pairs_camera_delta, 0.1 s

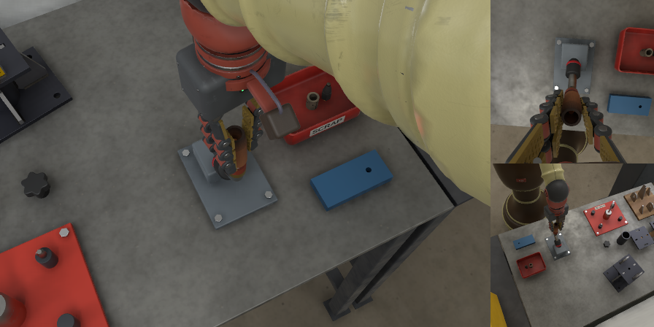R -11 -23 618, 0 44 90, 84 -50 24, 25. Camera 714, -1 -44 -90

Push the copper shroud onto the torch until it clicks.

position x=-1 y=+3 z=+5 rotation rx=+0.1 ry=-0.1 rz=+0.0 grip=-7
